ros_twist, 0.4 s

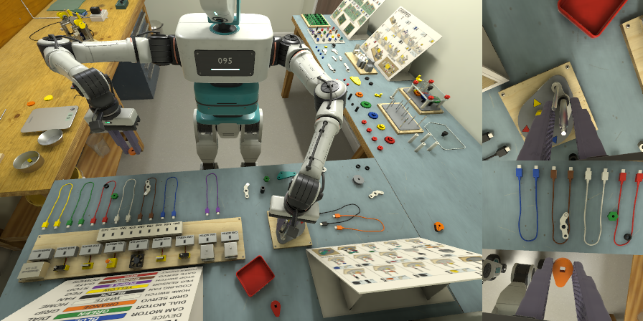R 389 -320 196, 0 0 -100, -3 -100 0, 28. L 625 191 76, 0 0 -100, -19 -98 0, 23. Base. Camera 865 25 782, -59 4 -81, 3 100 2

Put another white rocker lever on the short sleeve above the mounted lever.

right_twist: {linear: {x: 0.000, y: 0.000, z: 0.000}, angular: {x: 0.00, y: 0.00, z: 0.00}}
right_gripper: {position: 0.001}
left_twist: {linear: {x: -0.017, y: -0.011, z: 0.217}, angular: {x: 0.01, y: 0.00, z: 0.02}}
left_gripper: {position: 0.023}
cmd_vel: {linear: {x: 0.000, y: 0.000}, angular: {z: 0.000}}
